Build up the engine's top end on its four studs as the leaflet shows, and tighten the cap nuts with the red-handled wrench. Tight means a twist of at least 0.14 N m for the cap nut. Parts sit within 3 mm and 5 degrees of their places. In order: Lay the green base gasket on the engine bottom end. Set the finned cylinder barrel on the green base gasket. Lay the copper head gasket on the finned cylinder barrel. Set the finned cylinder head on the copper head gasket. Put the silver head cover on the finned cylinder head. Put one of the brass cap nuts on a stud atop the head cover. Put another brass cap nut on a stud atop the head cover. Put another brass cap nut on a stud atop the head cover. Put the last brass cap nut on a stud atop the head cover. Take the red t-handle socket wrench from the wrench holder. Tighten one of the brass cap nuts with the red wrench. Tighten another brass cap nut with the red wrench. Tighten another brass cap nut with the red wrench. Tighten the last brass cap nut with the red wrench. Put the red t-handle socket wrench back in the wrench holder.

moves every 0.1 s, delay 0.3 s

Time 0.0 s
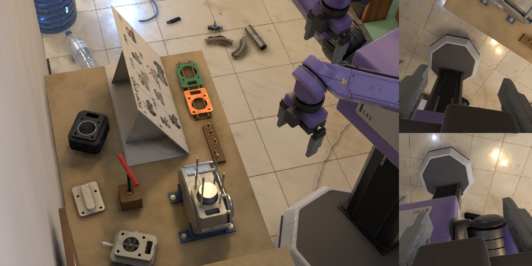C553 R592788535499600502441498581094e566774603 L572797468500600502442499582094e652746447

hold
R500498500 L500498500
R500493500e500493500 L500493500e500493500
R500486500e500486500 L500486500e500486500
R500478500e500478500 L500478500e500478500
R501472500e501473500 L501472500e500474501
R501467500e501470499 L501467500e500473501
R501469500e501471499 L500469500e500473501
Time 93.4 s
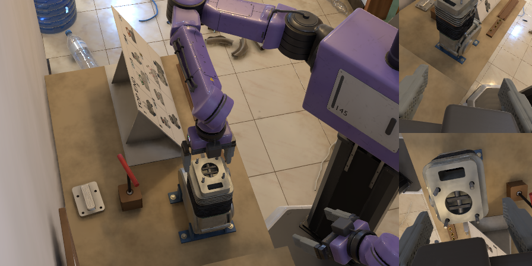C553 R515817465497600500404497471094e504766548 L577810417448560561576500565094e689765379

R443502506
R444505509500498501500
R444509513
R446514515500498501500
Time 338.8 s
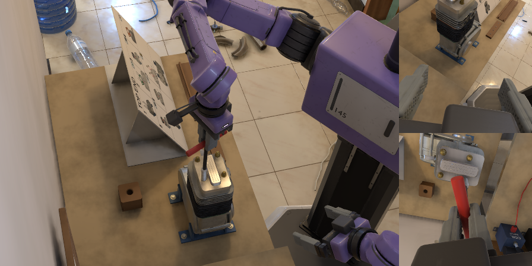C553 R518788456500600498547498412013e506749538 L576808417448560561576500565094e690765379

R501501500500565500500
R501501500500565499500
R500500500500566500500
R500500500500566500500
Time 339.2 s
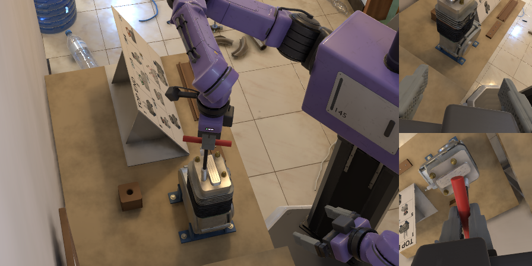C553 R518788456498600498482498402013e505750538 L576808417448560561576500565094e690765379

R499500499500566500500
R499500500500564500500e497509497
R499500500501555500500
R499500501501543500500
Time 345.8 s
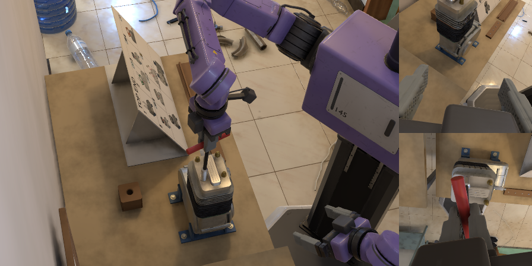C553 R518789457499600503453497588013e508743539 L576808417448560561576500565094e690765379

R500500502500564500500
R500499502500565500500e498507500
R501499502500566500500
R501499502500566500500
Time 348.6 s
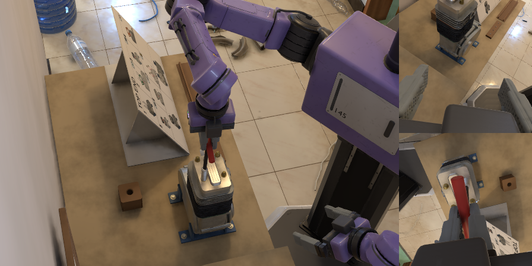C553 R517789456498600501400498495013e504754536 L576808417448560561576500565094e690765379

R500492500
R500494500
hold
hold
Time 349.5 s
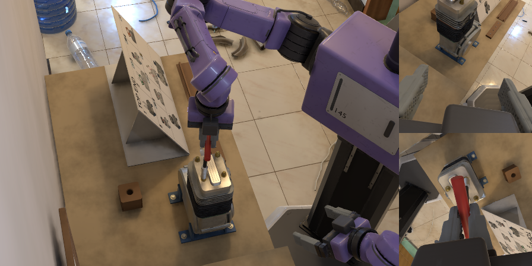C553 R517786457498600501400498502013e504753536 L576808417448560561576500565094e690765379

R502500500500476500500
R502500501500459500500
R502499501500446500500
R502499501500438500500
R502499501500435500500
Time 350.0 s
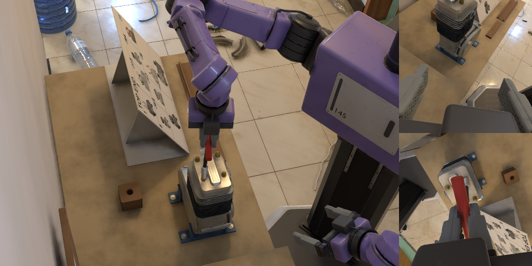C553 R517786456498600501401498486013e505752536 L576808417448560561576500565094e690765379

R502500501500434500500
R502500501500434500500
R501500502500434500500
R501500502499434499500
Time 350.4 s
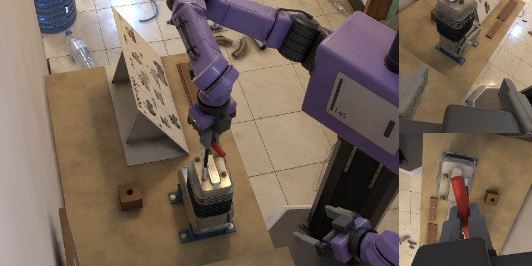C553 R518786456498600499434498425013e505750537 L576808417448560561576500565094e690765379

R500500502500434499500
R500499502500434499500e500499503
R500499502500434499500
R500499501500434499500
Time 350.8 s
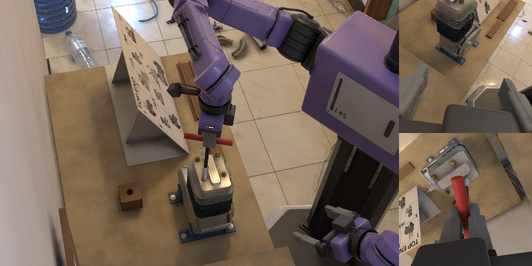C553 R519786456499600498505498400013e506748538 L576808417448560561576500565094e690765379

R499500501500434499500
R499500501499433500500
R499499501499433499500
R499499501499433499500
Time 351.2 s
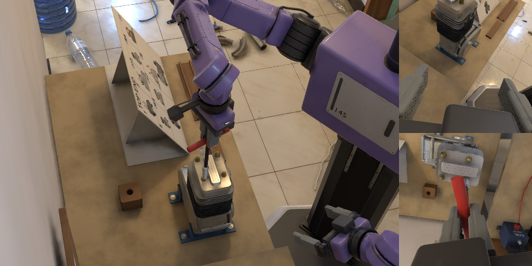C553 R519786456501600499573498432013e506747539 L576808417448560561576500565094e690765379

R498499501500434499500
R498500501500434500500
R498500500500434500500
R499500500500435500500
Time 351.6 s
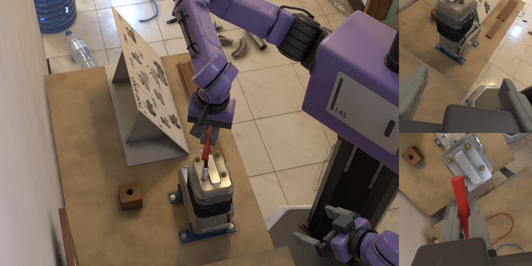C553 R519786457503600499600497503013e507746540 L576808417448560561576500565094e690765379

R499500499500444500500
R499500499499456499500
R498500498500473499500
R497501497
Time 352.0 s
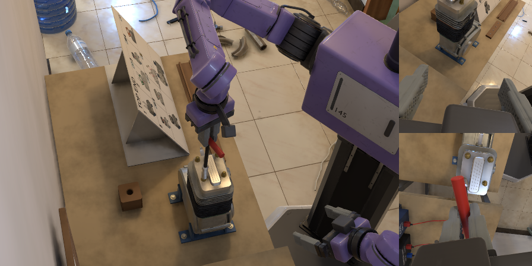C553 R519787458502600502570497572013e508744540 L576808417448560561576500565094e690765379

R497502497
R498503498
R499504499499500501500
R500506500
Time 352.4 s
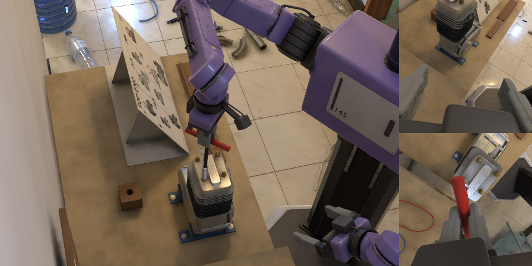C553 R518787458502600502544497590013e508744539 L576808417448560561576500565094e690765379

hold
R500502500
hold
hold
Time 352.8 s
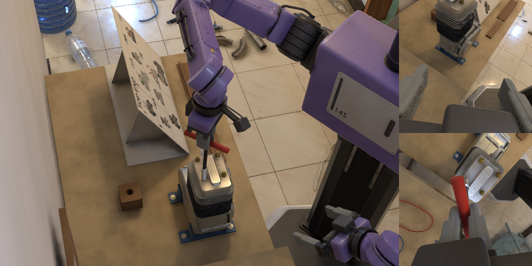C553 R518789457502600502544497590013e508745540 L576808417448560561576500565094e690765379

R501500500500507501507e498504500
R501500501500515500500
R500500501499521500500
R500499501499523500500
R500499501500524500500
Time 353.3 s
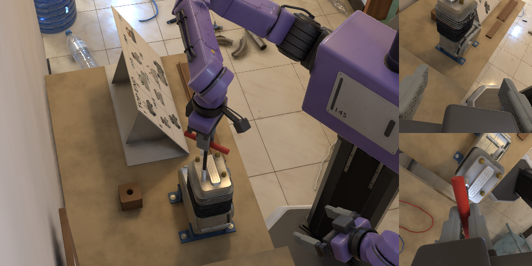C553 R518789457501600502547498588013e507745539 L576808417448560561576500565094e690765379

R501499501500524500500
R501499500500524500500
R501499500500524500500
R501499500500523500500
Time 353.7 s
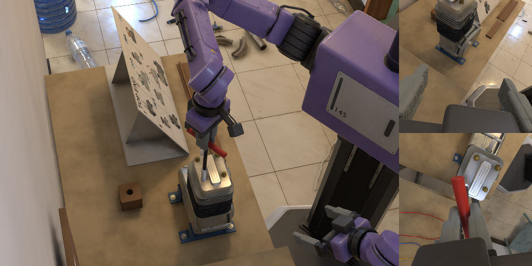C553 R518789458502600501569498572013e507746540 L576808417448560561576500565094e690765379

R501499500500523500500
R501499500500523500500
R501499500500524500500
R501499501500524500500
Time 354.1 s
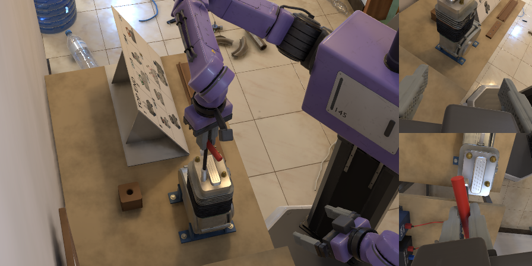C553 R518789457502600501586498550013e507746540 L576808417448560561576500565094e690765379

R502499501499523500500
R502499500499516500500
R501499500
hold
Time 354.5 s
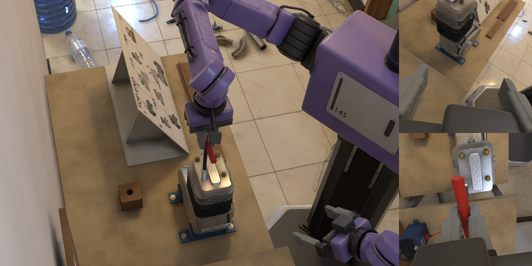C553 R518789457502600500597498525013e507747540 L576808417448560561576500565094e690765379

hold
hold
R501499500500508500500
R501498500500516500500
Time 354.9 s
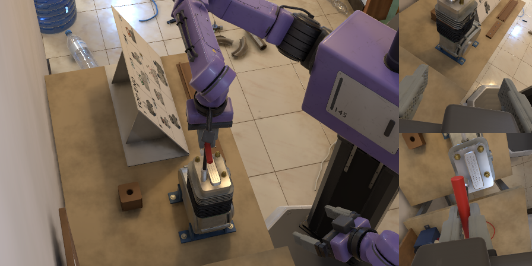C553 R518789457502600500599498514013e507747540 L576808417448560561576500565094e690765379

R501498500500522500500
R501498500500523500500
R501498500500524500500
R501499500500524500500
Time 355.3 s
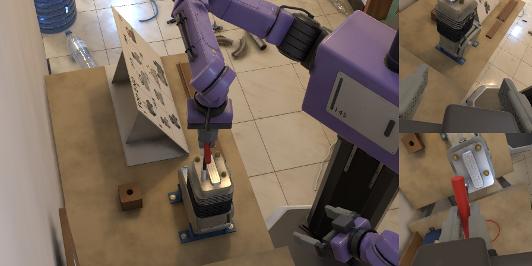C553 R519789457502600500600498500013e507747540 L576808417448560561576500565094e690765379

R501499500499524500500
R501499500499523500500
R501499500500516500500
R501499500500509500500
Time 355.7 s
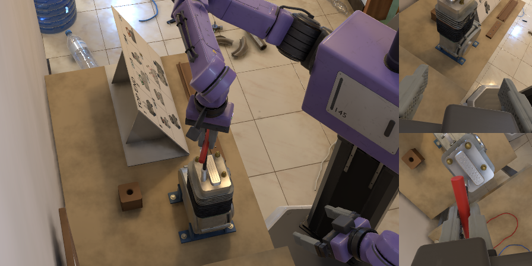C553 R519789457502600499596498473013e507747539 L576808417448560561576500565094e690765379

hold
hold
hold
R500499500500508500500
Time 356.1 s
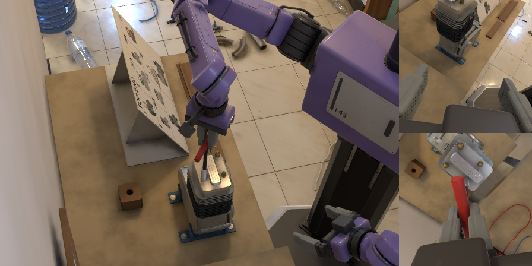C553 R519789457502600499592498460013e507748540 L576808417448560561576500565094e690765379

R500499500500515500500
R500499500500522500500
R501499500500524500500
R501499500500524500500
R501498500500524500500
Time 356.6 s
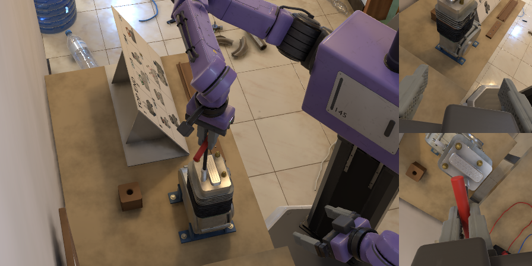C553 R519789456502600498587498451013e506748539 L576808417448560561576500565094e690765379

R501498500500524500500e498505499
R501498500500523500500
R501498500500517500500
hold
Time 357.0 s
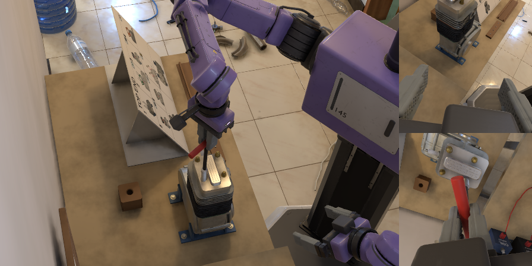C553 R518789456501600498570498429013e506748539 L576808417448560561576500565094e690765379

hold
hold
hold
R501498500499508500500
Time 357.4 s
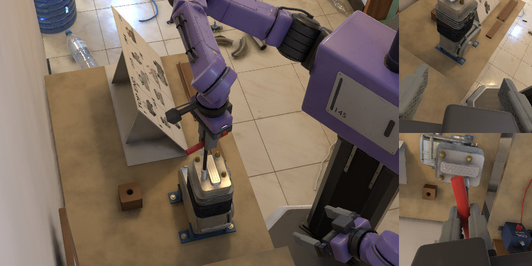C553 R518789456501600498557498418013e506749539 L576808417448560561576500565094e690765379

R501498499499516500500
R501498499500522500500
R501498499500524500500
R501498499500525500500
R501499499500525500500
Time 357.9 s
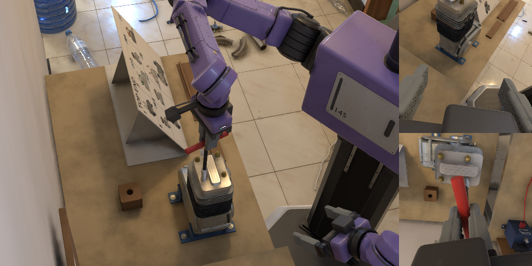C553 R518789456501600498548498412013e506750539 L576808417448560561576500565094e690765379

R501499499500525500500
R501499499500523500500
R501499499500517500500
hold
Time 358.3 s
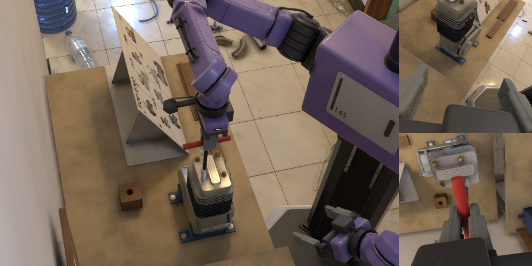C553 R518789456500600498522498402013e505750538 L576808417448560561576500565094e690765379

hold
hold
hold
R501499500500509500500
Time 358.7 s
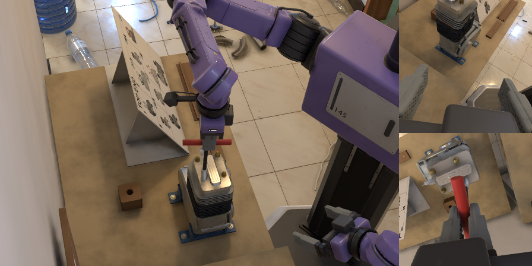C553 R518789456499600498505498400013e505750538 L576808417448560561576500565094e690765379

R501499500500516500500
R501499500500522500500
R501498499500524500500
R501498499500525500500
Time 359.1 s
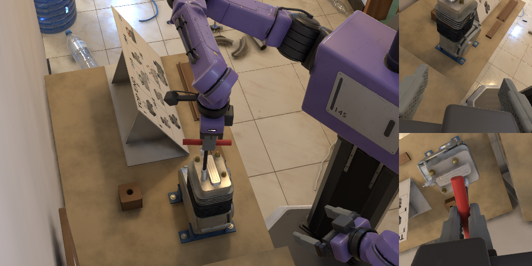C553 R518789456499600498497498400013e505750538 L576808417448560561576500565094e690765379

R501498499500524500500
R501498499500517500500
hold
hold
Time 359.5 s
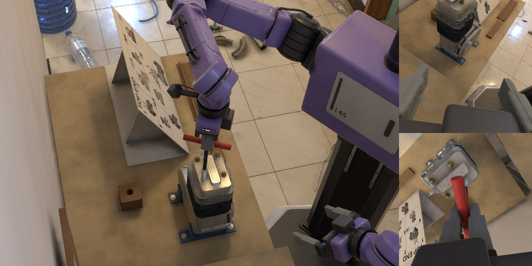C553 R518789456498600498471498404013e505751537 L576808417448560561576500565094e690765379

hold
hold
R501498500499509500500
R500499500499517500500
R500499500499523500500
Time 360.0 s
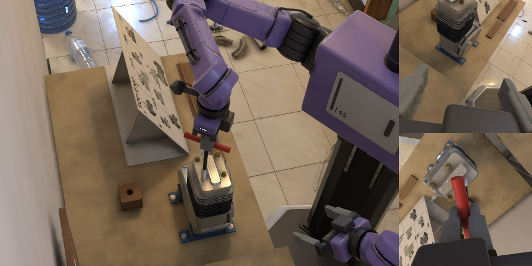C553 R518789456498600499464498407013e505751537 L576808417448560561576500565094e690765379

R500499500500524499500
R500499500500517500500
R501499500500510500500
R501499500
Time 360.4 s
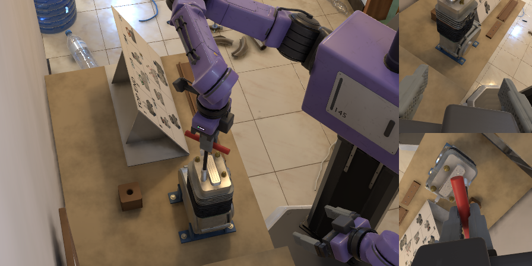C553 R518789456498600498449497414013e505751537 L576808417448560561576500565094e690765379

hold
hold
hold
hold
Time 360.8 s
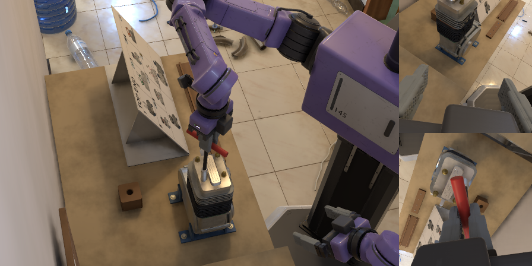C553 R517789456498600498440497420013e505751537 L576808417448560561576500565094e690765379

R500499500500509500500
R500499499500517500500
R500499499500523500500
R500499499500524500500
R500499499500518500500
hold
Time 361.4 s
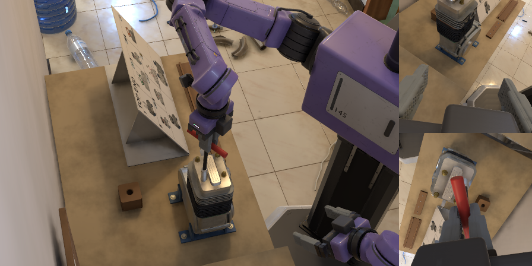C553 R517789456497600499432497427013e505752537 L576808417448560561576500565094e690765379

hold
hold
hold
R501499499500509500500
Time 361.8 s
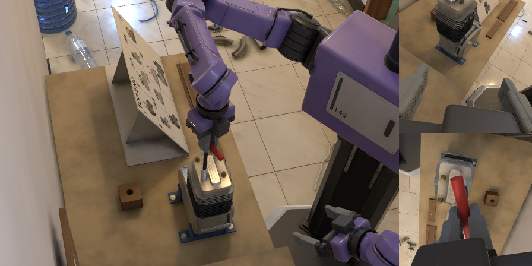C553 R517789456497600499420497440013e505752537 L576808417448560561576500565094e690765379

R500499499500517500500
R500499499500523499500
R500499500499524499500
R500499500499518500500
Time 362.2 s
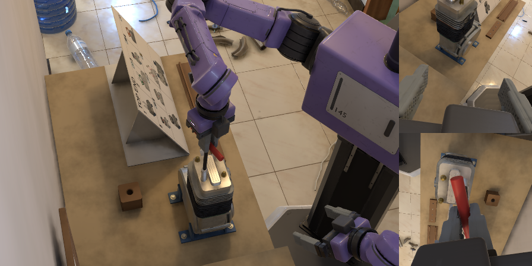C553 R517789456497600500418497444013e505752536 L576808417448560561576500565094e690765379

hold
hold
hold
hold
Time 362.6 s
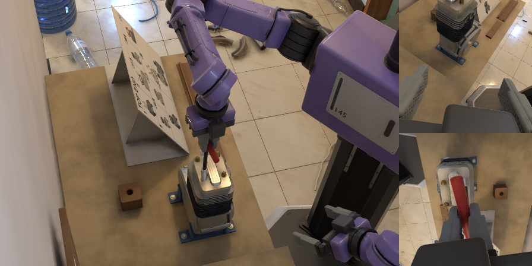C553 R517789456497600500407497464013e504752537 L576808417448560561576500565094e690765379

R501499499500509500500
R500499499500517499500
R500499500500523499500
R500499500500524500500
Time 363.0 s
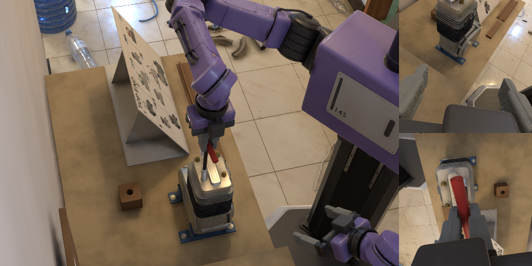C553 R517789456497600500406497466013e504752537 L576808417448560561576500565094e690765379

R500499500500518500500
hold
hold
hold
